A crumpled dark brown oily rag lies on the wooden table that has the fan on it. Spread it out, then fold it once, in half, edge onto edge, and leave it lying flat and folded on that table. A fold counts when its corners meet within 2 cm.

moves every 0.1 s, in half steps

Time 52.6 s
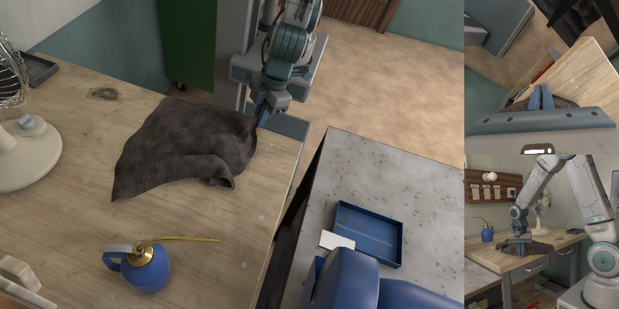C553 R527645387487599494544500410004e556529453

R500500500500500500526
hold
hold
hold
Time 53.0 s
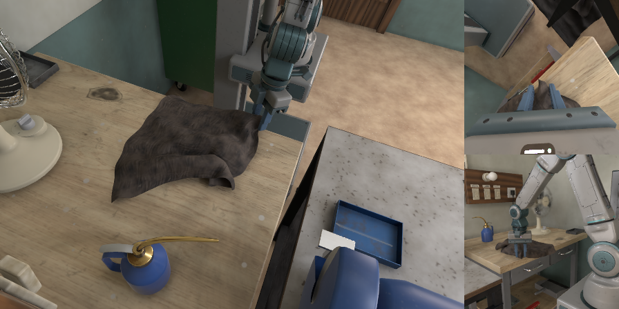C553 R527645387487599494544500410030e556529453

hold
hold
R500494500
R500472500
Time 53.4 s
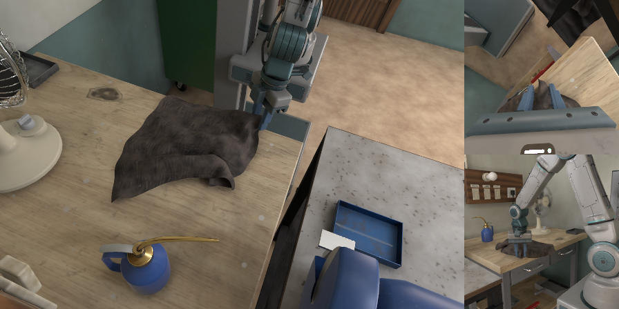C553 R527644387487599494544500410030e556529454

R499448497
R494444485501508498500
R488454468501518496503
R481474451500526494500
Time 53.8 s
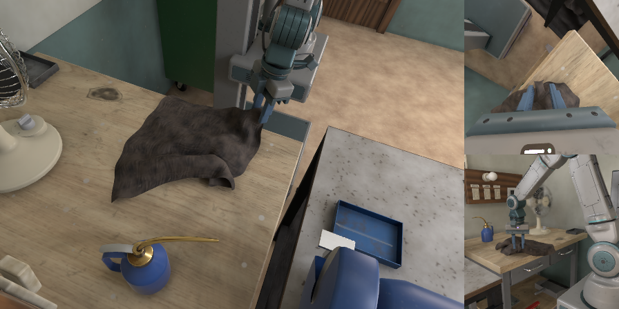C553 R525634383489599495536499407033e557528456

R476488441500532494504
R474494434501536492500
R475496432501536492500
R474494434499536491500
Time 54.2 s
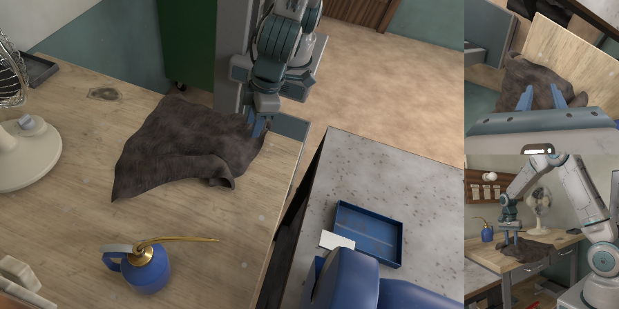C553 R520632369493600498512498401035e554533445

R476494435498536493504
R476494435498536493500
R476496435498534493500
R473494436499536491500
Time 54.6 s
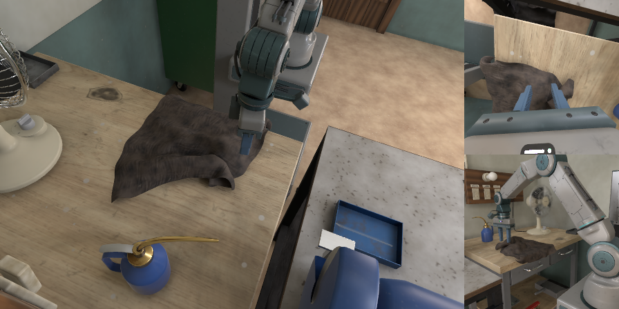C553 R515631356498600498486498401039e550540434

R474494434501536492505
R474494434501536492500
R475496437498534493500
R478496446498528493500
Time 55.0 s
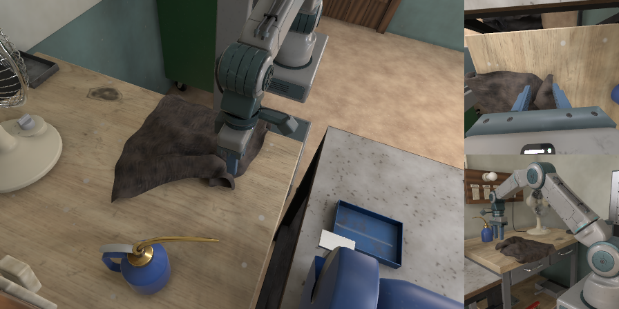C553 R510630343503600498461499408044e545551422

R484496461499522496500
R493498478
hold
hold
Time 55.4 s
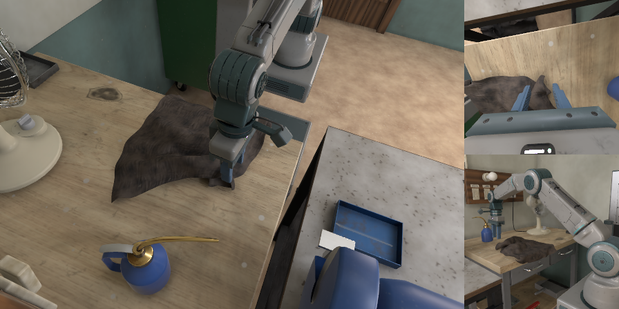C553 R508629339504600498455500411044e543556418

hold
R501526498
R503550499
R503564497
R503558497
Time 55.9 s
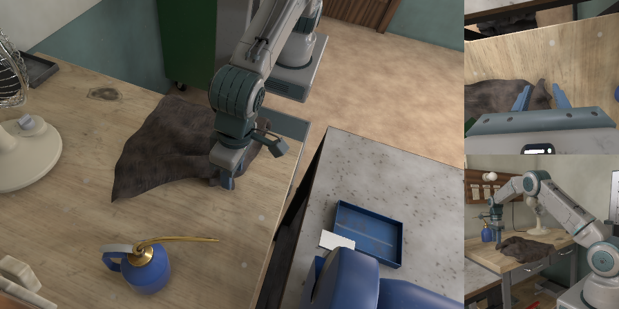C553 R508638338504600498455500411044e543558416

R503550499
R500538500
R500520500
R500506500500502500500
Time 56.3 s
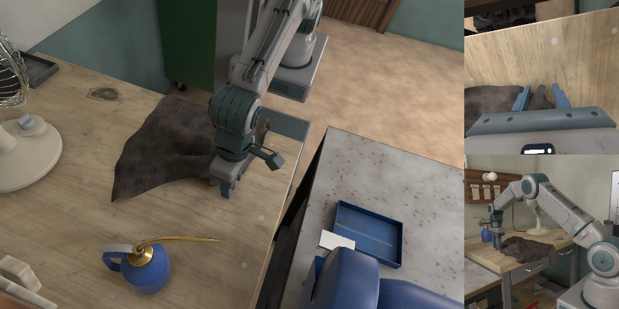C553 R509646338504600498455500411044e543560415

hold
R500498500500500500486
hold
hold
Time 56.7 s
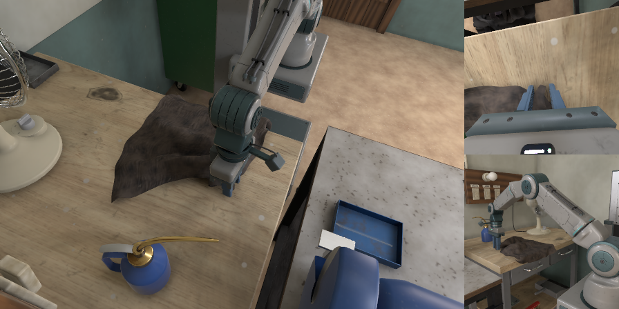C553 R509646338505600498455500411030e543560414

hold
R500500500500500500485
hold
R500500500500500500492
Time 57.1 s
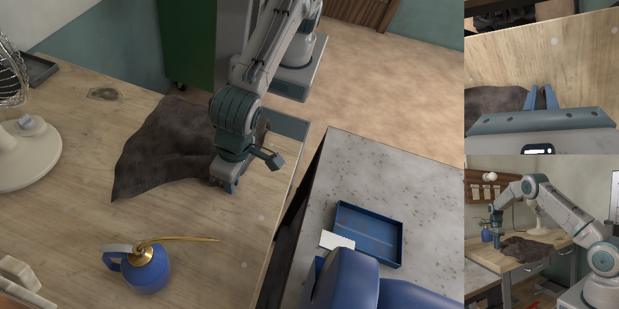C553 R509646338505600498455500411015e543560414

R500500500500500500492
R500500500500500500495
hold
hold
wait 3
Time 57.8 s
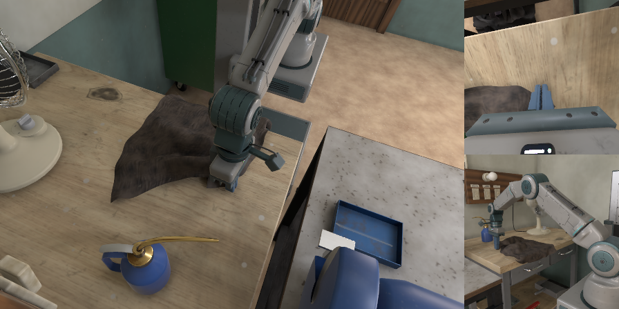C553 R509646338504600498455500411002e543560414

R500476494
R501450485
R501432477
R502432471
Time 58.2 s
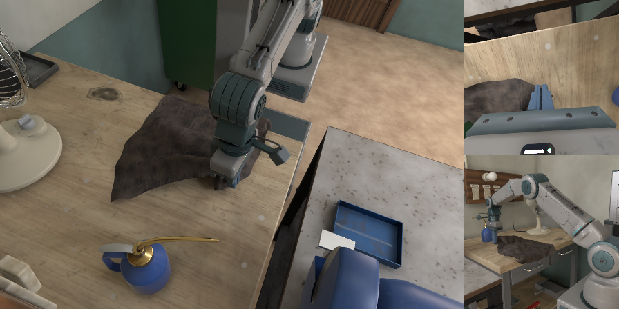C553 R509635334504600498455500411002e543560414

R500436456496500501500
R501446441493500502500
R502460433493500502500
R501478435491502501500
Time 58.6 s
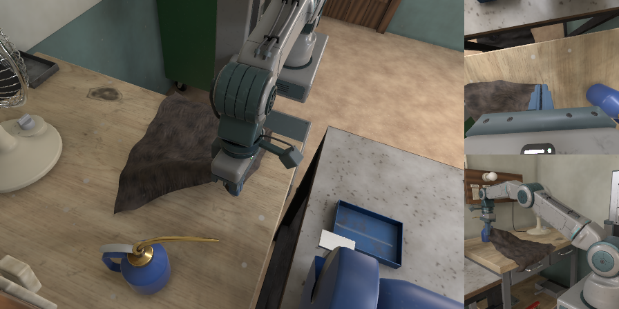C553 R509625322503600494455496411002e541569409

R499494447487512502500
R501504460484524503500
R502514469482530504500
R502522471480530504500
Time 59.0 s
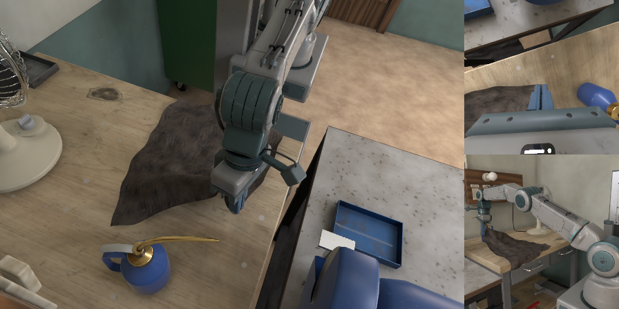C553 R509627314499598482441485421002e541573406

R501526473480530502500
R501528473480532502500
R500532475480532502500
R500534475482528502500
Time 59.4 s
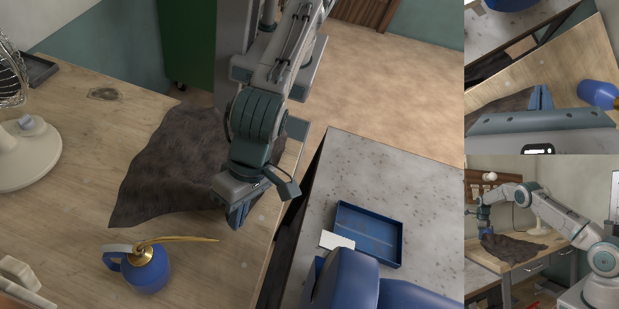C553 R510633309493595470425475438002e546568408

R501540473489518502500
R502548471
R501548473
R501542479
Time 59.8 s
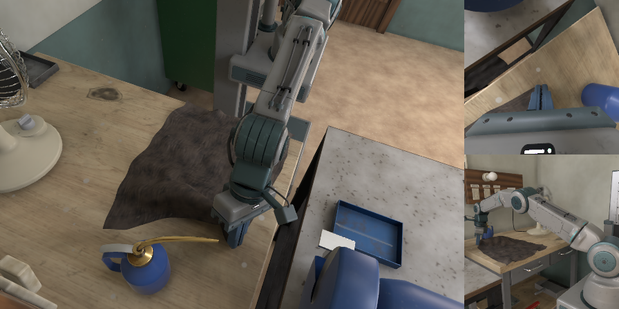C553 R510643303490594467422472443002e547574404

R500526487
hold
hold
hold
R500502500500500500528
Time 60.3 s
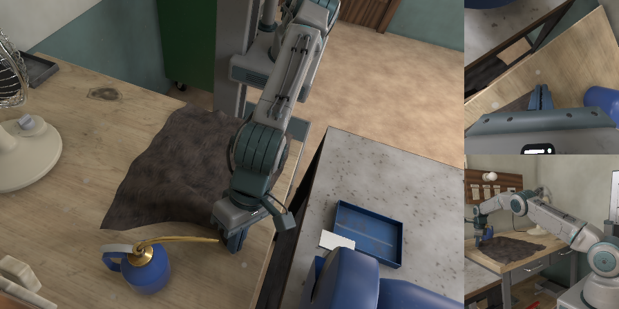C553 R510645302490594467423472443003e546577403

hold
hold
R500498500
hold
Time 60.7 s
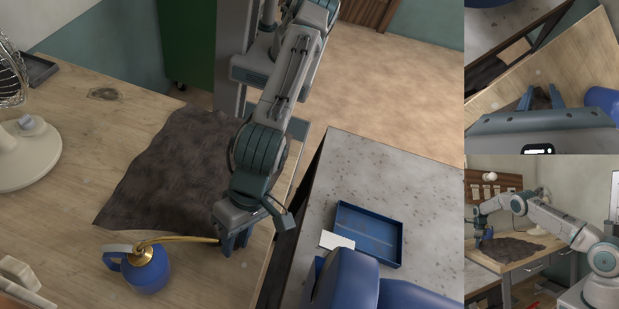C553 R510645302490594467423472443031e546577403

hold
R501494503
R503472510
R507448517
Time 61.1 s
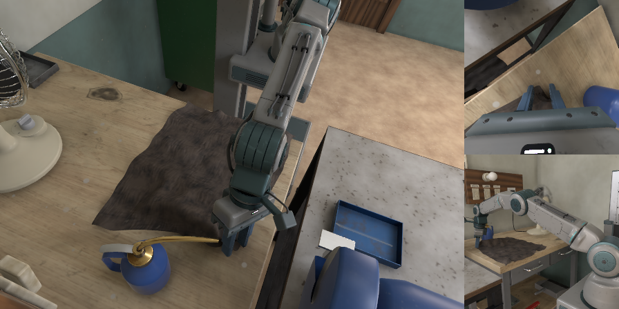C553 R510643303490594467423472443031e547575404

R505444516500504500500
R502458511499510497500
R501478504497522497500
R499488502496532494504
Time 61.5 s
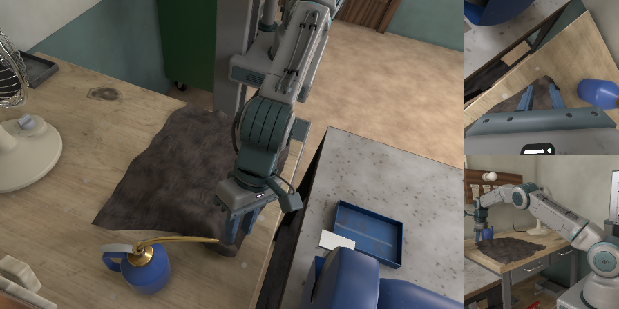C553 R510634305489594467418472450031e549569406

R500492500494538494500
R498494499492540493500
R500494500492540493500
R500496500494538494503
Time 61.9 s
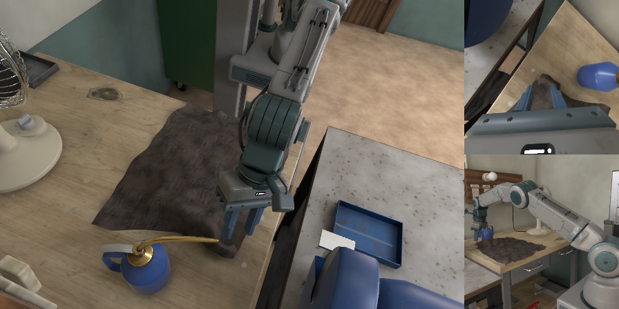C553 R510633305484592466406475476035e552568407

R498496499494538494500
R498494499494540494500
R500494500494540494500
R500494500494540494504
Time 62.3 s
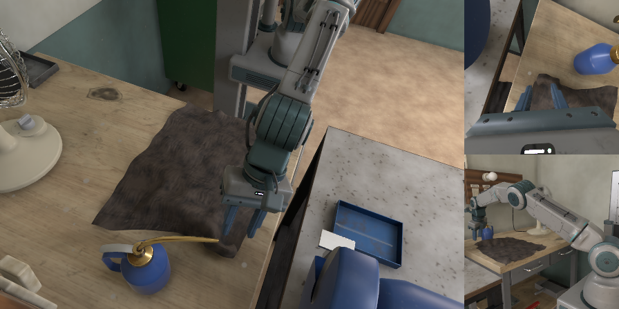C553 R510632305478592467402479505038e556569406

R500494500492538493500
R498494499492538493500
R498494499494538494500
R499494497494540494503
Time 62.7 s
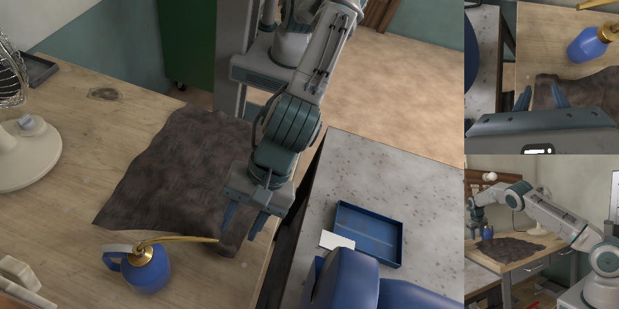C553 R510630305474591468407484532042e559570405

R498496499494540494500
R498494499494540494500
R501494498492538493500
R501496498492538493504
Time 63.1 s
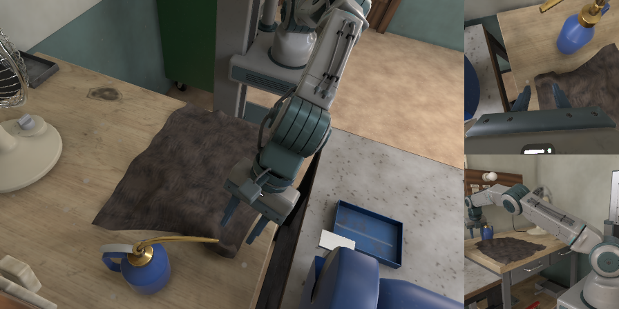C553 R510629305470591472419491558045e560573403

R498494499494540494500
R498494499494540494500
R498494499494538494500
R498494499494536494500
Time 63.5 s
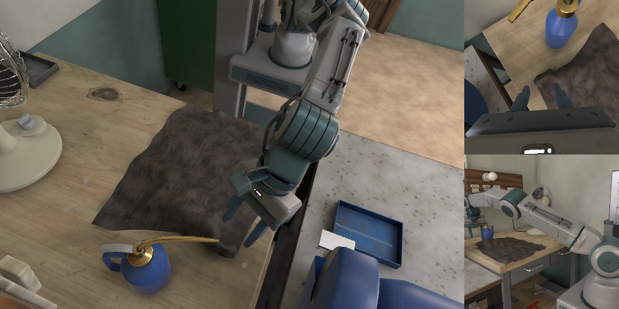C553 R509628304466591477438497579049e560577401

R498498499495524496500
hold
hold
hold
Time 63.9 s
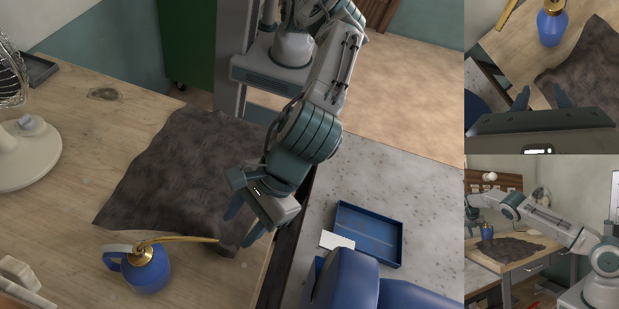C553 R509628304465591478447500585049e559579400

R504520495
R506544489501500498500
R504566482503500497500
R496568480
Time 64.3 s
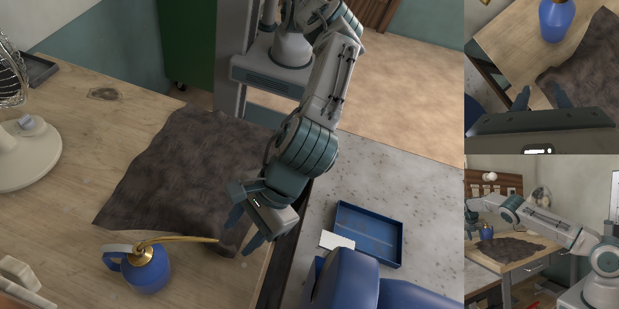C553 R510635302466592479447500585049e558584398

R489562482
R486548487
R487536494
R496526499
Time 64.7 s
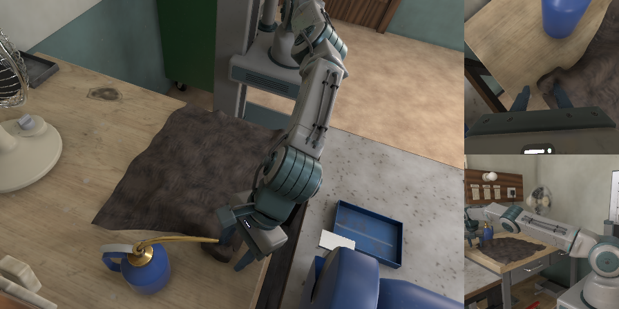C553 R508646299467592479447500585049e554594395

R500514500
hold
R500512500501500498489
hold
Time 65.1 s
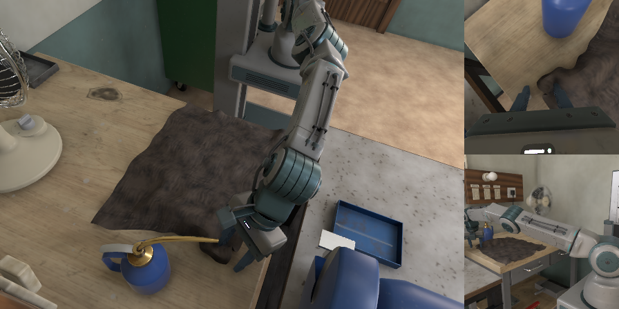C553 R508646299466592479447500585041e555593395

hold
hold
R501512498501500498487
hold
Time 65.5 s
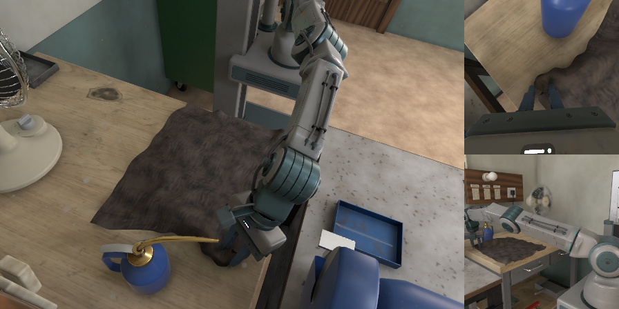C553 R507646300466592480447499585025e554594395

hold
hold
R501512498499500497490
R501512498498500499490
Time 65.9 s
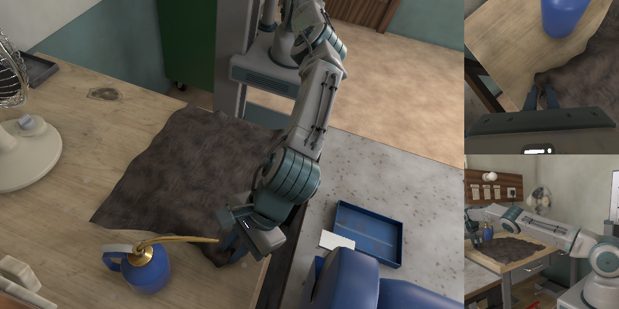C553 R507646300466592479447500585016e554594395

R501512496500500500495
R501512496501500498500
R501512498
hold
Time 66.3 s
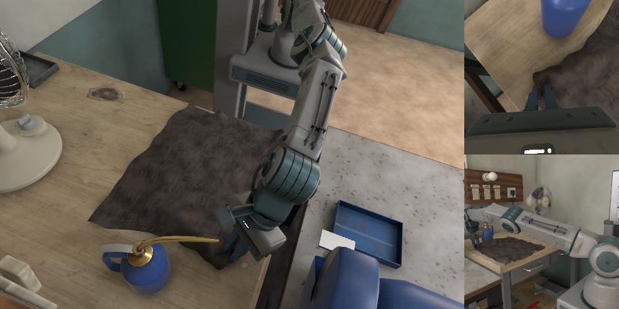C553 R507646299467592479447500585011e554594395

R503512499500500500494
R503512499500500500494
hold
hold
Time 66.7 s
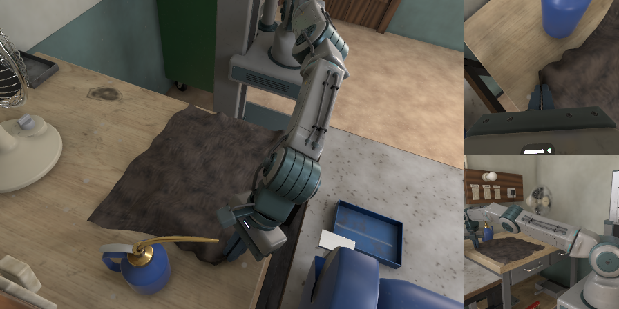C553 R508646299466592479447500585004e555593395

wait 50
R501504492496500507500
R501498485490500516500
R500494481489500519500
R501494479490500516500
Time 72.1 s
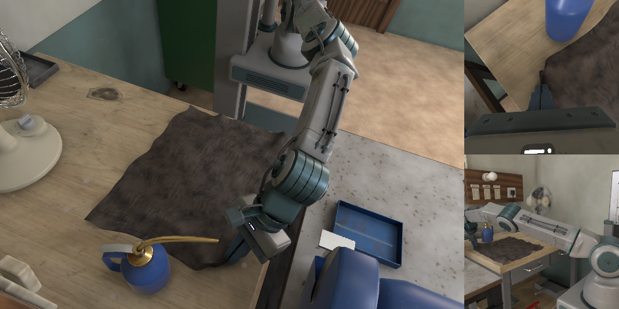C553 R508646297459587474447500585003e560591395

R498498476493500508500
R500502477497500503500
R498502487
hold
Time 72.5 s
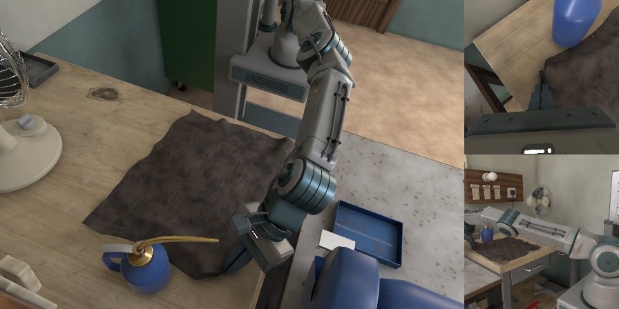C553 R507646293455585472447500585003e558597394

hold
hold
R500500500500500500527
hold
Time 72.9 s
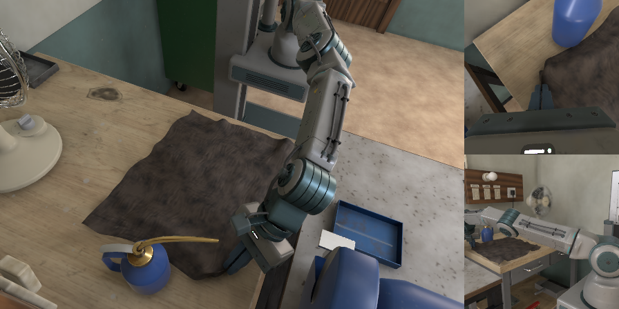C553 R507646293455585472447500585011e558597394

R500500500
hold
hold
hold
R504496501
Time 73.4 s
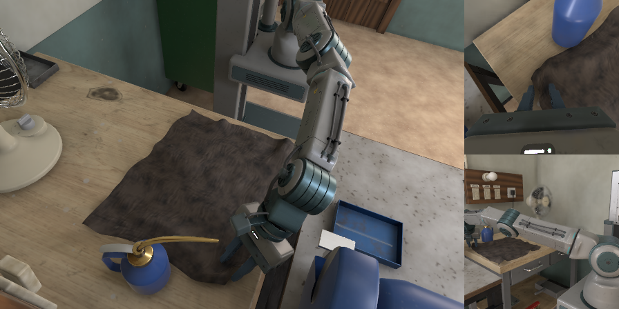C553 R507646293455585472447500585030e558597394

R514476509
R523452519500500500497
R522440539501500496497
R512446563504500493496
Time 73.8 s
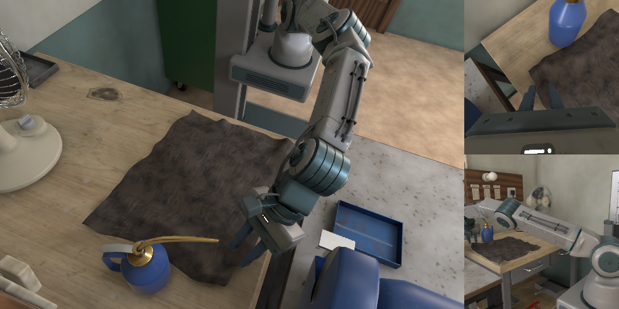C553 R511637298457586472447500585023e564586397

R492464586508500488500e536402544
R476482600512500485496
R466494605512500483500
R465494607510500482495
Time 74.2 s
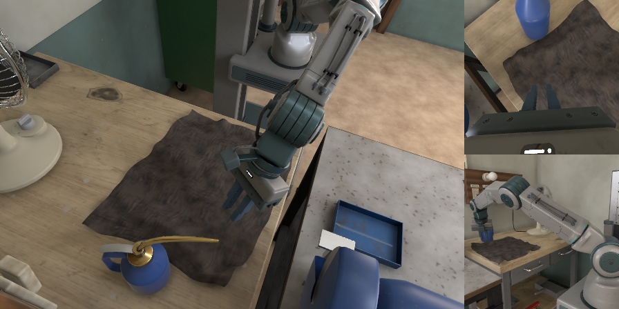C553 R506633319466592478447500585014e568567406

R465494607510500482500
R464496606512500483496
R464494606512500483500
R465494607512500483500
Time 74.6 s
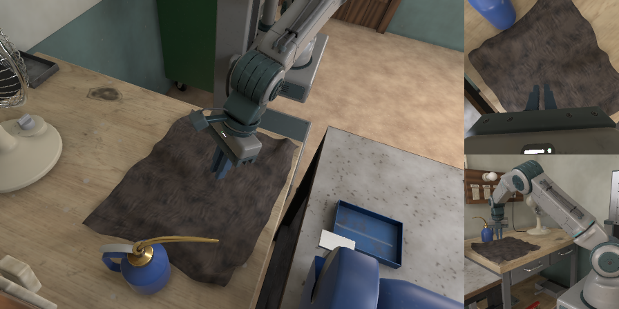C553 R499632341478596485447501585009e563553416

R465494607512502483500
R466496605512500483491
R466500605512500483500
R466506605512500483500
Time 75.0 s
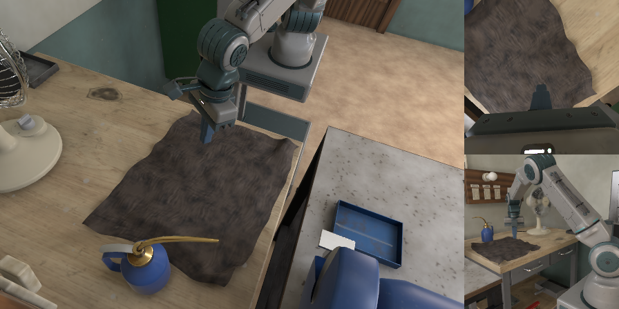C553 R492632363490599493447500585000e557545425

R470518604509500486500
R470528604508500490500
R475536603507500492500
R478542596507500492500
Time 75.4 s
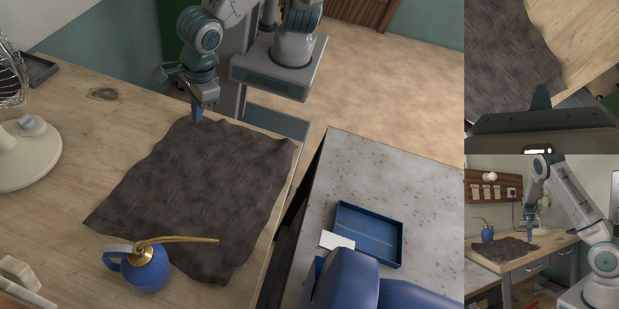C553 R487638384497600498447500585000e551541432

R483548573504500493500
R488550547
R495546521
R499536508
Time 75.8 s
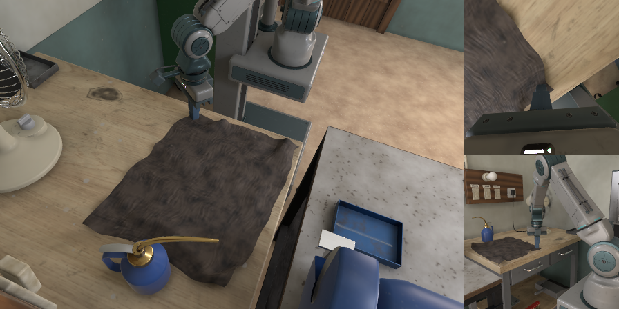C553 R485648393500600499447500585000e547541433

R499520502
hold
hold
R490510511
R479508524
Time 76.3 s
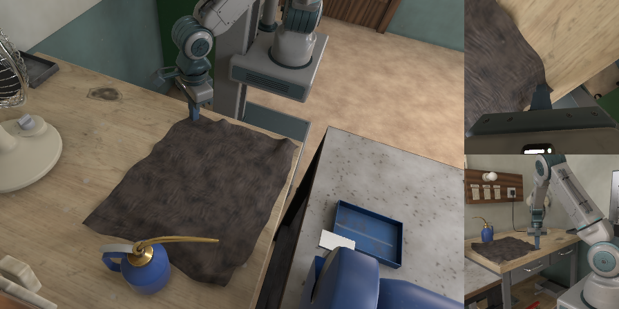C553 R484648393500600499447501585000e547542433

R469506534
R467506535
R468506531
R473506529
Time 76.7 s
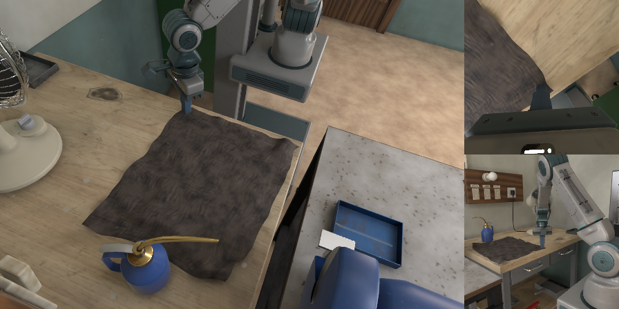C553 R478648399500600499447501585000e543541434

R483506519
hold
hold
hold
